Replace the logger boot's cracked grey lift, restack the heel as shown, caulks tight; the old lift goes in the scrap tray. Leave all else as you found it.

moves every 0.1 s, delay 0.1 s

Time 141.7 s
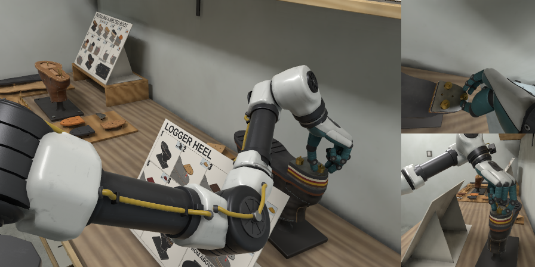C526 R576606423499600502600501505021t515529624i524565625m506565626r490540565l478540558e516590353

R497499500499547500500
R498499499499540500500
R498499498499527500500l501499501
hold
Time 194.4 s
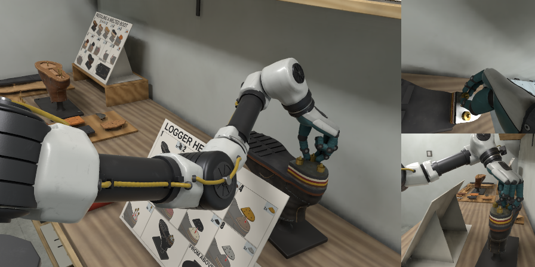C526 R575607436499600500599501514010t516534624i523560625m506559625r490541562l479540556e506585370

R500497499501451500500t499512496l500500498
R500497499501451500500r500501497l500500498
R499497499501450500500
R499497500501452500500t498512496r500501498l500501498
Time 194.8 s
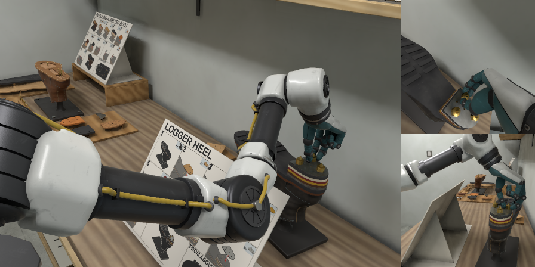C526 R575606435500600499568501573010t517534624i523560625m506558625r490541559l479540553e517586354

R499497500501456500500
R499497500501460500500
R499497500501464500500r500501499l500501499
R499497500501470500500
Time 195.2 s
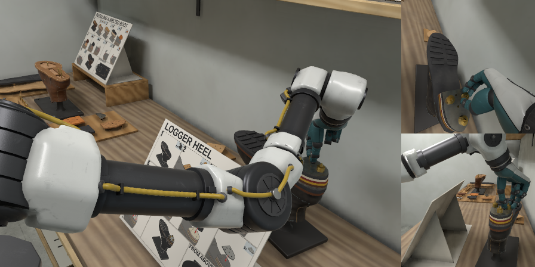C526 R575606435500600499513501599010t517534624i523560625m506559625r490541557l478541552e522578354

R498497499500482500500
R498497499
Rt497512496r500501499
hold
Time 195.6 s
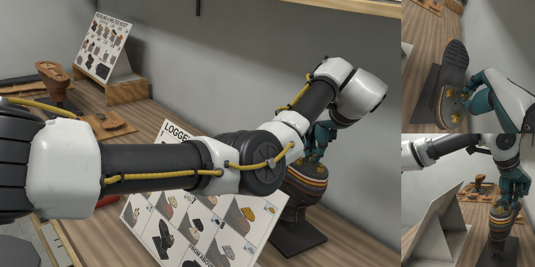C526 R575606435500600499485501599010t517534624i523560625m506558625r490542556l478542551e520569362

R498497499501500500500
hold
hold
hold
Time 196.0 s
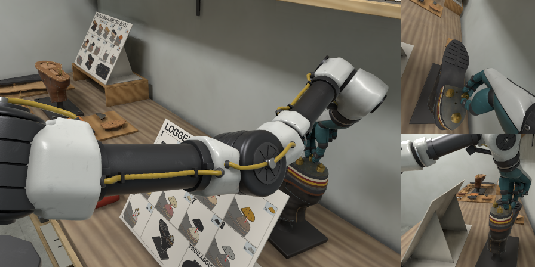C526 R575606435500600500484500599010t516534624i523560625m506558625r490543556l478542551e521570362

R499497499500511500500t498506498i500497499m500498499
R499497499500523500500t500501500i500500501m500499500
R499497499500532499500t500498500i500502500m500502500
R499498499500537499500t501497500i500504500m500503500
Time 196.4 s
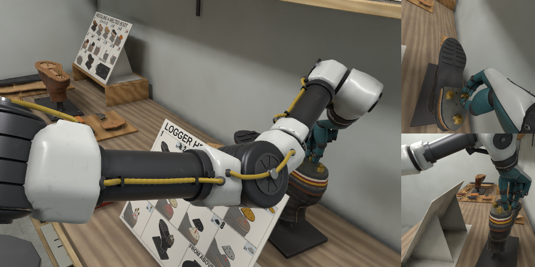C526 R575606436499600499499501600012t516533624i524560625m506559625r490543556l478542551e522574358

R498498500500541500500
R497498500501546500500
R497498500501549500500t500499500i500499500m500502500r500499502l500499501
R498499499500551500500i500499500m500502500l500500502
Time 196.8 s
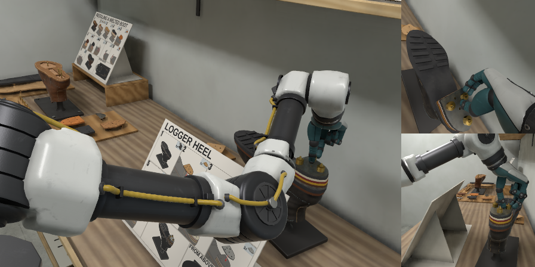C526 R575606436500600500553501585018t516530624i524564625m506562625r490543556l478542551e520584352

R498499499499551500500t499499500i500500501m500502500r500497503l501498505
R498499499499552500500i500501500r500499505l500499503
R498498500499550499500i500501500r500499504l501498505
R498498500499543499500i500501500r500500503
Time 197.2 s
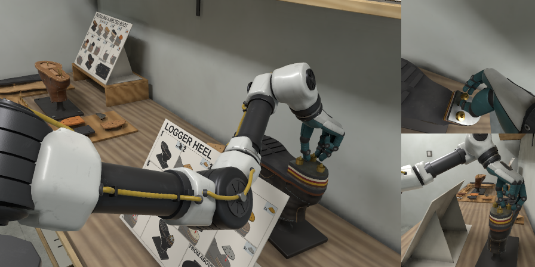C526 R575606435499600501596501528019t516529624i524563625m506564625r490540560l478540555e509587366

R497498499499533500500r500500502l501499503
R497498498499518500500r500500502l500500502
Rr500500502
Rr500500502
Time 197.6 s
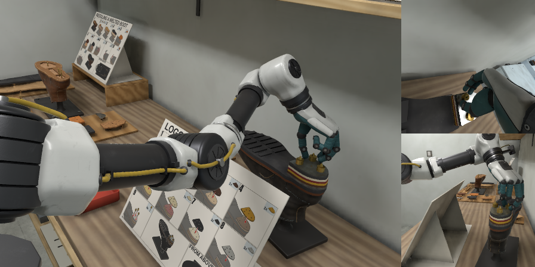C526 R575606436500600500598500482020t515529624i524564625m506564625r490540563l479539558e502578378

Rr500500502
R498498499500500500500t500502500i500497500m500498500
Rt500505500i500495500m500496500
R499498498500499500500i500495500
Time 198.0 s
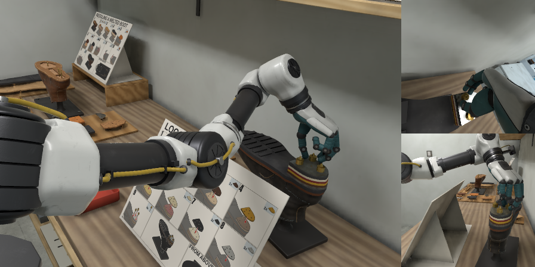C526 R575606436500600500598500481020t515529624i524564625m506564625r490540566l478539559e502578378

R499498498500498500500t499504500i500495500m500496500
R499498498500497500500t500501500i500499500m500501500
R499498498500496500500t500506498i499498499m500499499r500500499
R499498498500494500500t501511496i499496498m500496498r500500497l501500497
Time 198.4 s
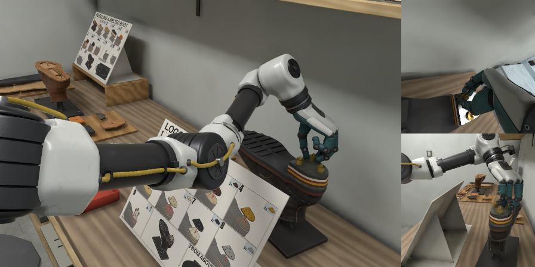C526 R575606436500600500599500484013t515532625i524559626m506560625r490540566l478539559e502579378

R499498498500486500500t501513496i499494498m500495498
R499498498500476500500t500512496r500500497
R500498498501465500500i499494498r500500497l501500498
R500498498501457500500l500500498
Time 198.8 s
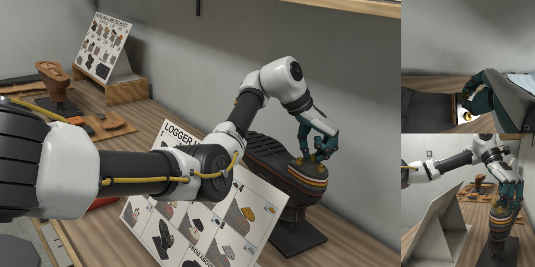C526 R575606436500600500600500503010t516533624i524559625m506559624r490540563l479539556e505583373

R500497498500452500500r500500497l500500498
R500497498500451500500l500500498
R499498498501451500500r499500497l500501498
R499498499501451500500
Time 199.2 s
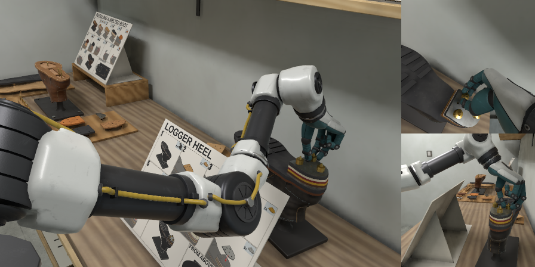C526 R575606436500600499579501562010t516533624i524558625m506559624r491540560l479540554e515587357

R499498499501452500500
R500498499501456500500t499511497r500501499l500501498
R500498499501460500500
R500498499500465500500
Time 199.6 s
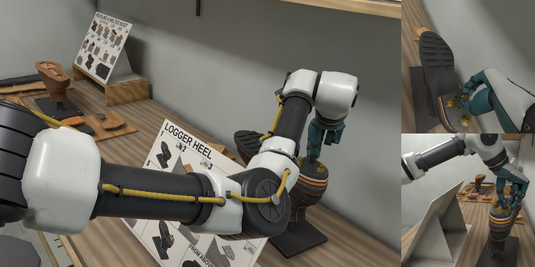C526 R575606436500600499525501597010t517534624i524559625m506559624r490540558l478541552e522580352

R500498499500471500500t498511497r500501499
R499498499500483500500
R499498499501493500500
Rr500502499
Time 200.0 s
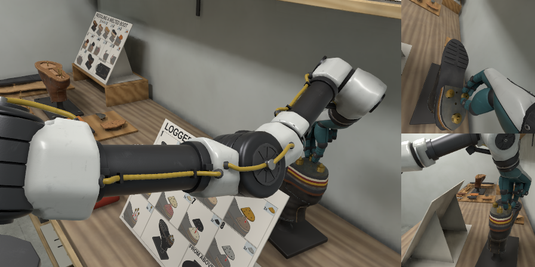C526 R575606436500600499485501599010t517533624i524559625m506559624r490542556l478541551e520570362

hold
hold
R499498499500508500500t499505498i500497499m500498499r500499500
R499498499500519500500t500499500i500501500m500501500
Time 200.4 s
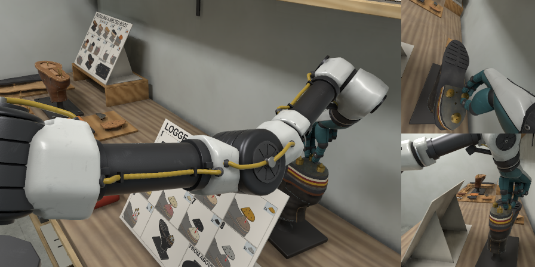C526 R575606436500600500484500599010t517534624i524559625m506559624r490543556l478541551e520569362

R499498498500528500500t500498500i500503500m500503500
R499498498500535500500t500497500i500504500m500504500
R498499499500539500500
R497499500500544499500m500501500
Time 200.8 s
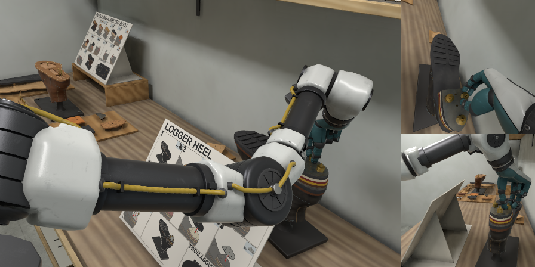C526 R575606435499600499519501598016t517531624i524562625m507562624r490542556l478541551e522579353

R497498500500548500500i500502500r500499502l500499501
R497498500500551500500t499499500m500501501r500497503l501497503
R498498500500551500500r500499506l501498505
R498498500499551500500r500499504
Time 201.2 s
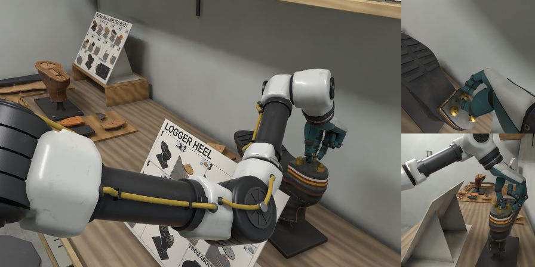C526 R575606435499600500575500566019t516530624i524564625m507563624r490541558l478540552e516587356

R498498499499551500500m500501500r500500503
R497498499499546499500r500500502l500501503
R497498499499538499500r500500502
R498498498499524500500r500500502l500500503
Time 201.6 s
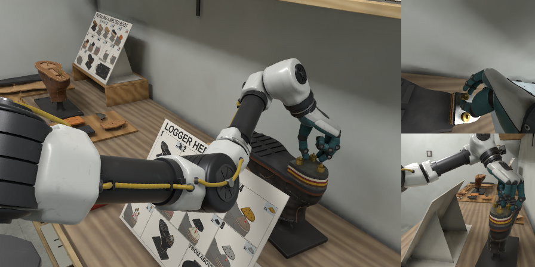C526 R575606436499600501600501503020t516529624i524565625m507565625r490540562l479539556e505584372

R498498498499511500500r500500502
Rr500500502
hold
hold
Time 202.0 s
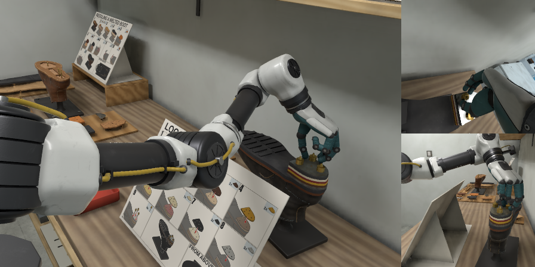C526 R575606436500600500598500480021t516529624i524565625m507565625r490540565l479539559e502578378

R498498499500498500500t499504500i500495500m500496500
hold
R499497499500498500500t500504500i499495500m500496500
R499497499500497500500t500501500i499496500m500495500
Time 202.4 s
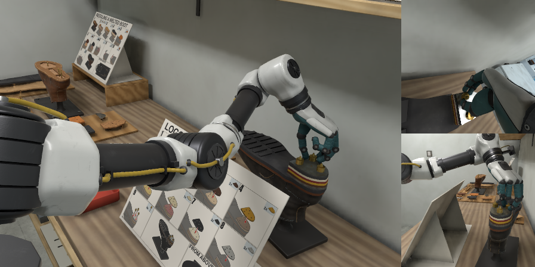C526 R575606436500600500598500482015t515531624i524561625m507562625r490540565l479539559e502579378

R499497499500495500500t500502500i499499500m500499500
R499498498500492500500t501508498i499497499m500498499r500501499l500500499
R499498498501483500500t501513496i499495498m499497498r500500497l501500497
R499498498501473500500m499496498
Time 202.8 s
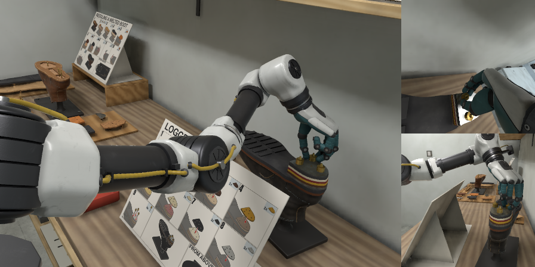C526 R575606436500600500599500489013t515532625i523559626m507560625r490540565l479539559e503580377

R500498498500463500500t501513496i499493498m500495498r500500497
R500497498500455500500m500495498r500500497l501500498
R500497498500452500500t500512496l500500498
R499497499501451500500r500500497l500500498
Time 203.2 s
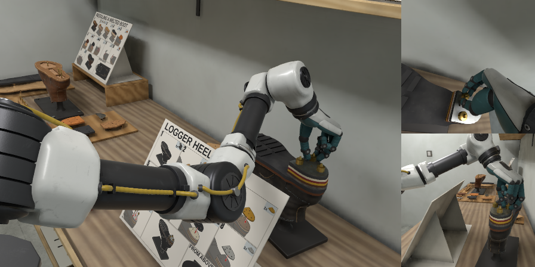C526 R575606436500600499593501536010t516533624i523559625m506559624r491540562l479539556e510587364

R499497499501451500500t499512496m500496499l500500498
R499497498501451500500r499501497l500501498
R499497499501454501500
R499497499501457501500
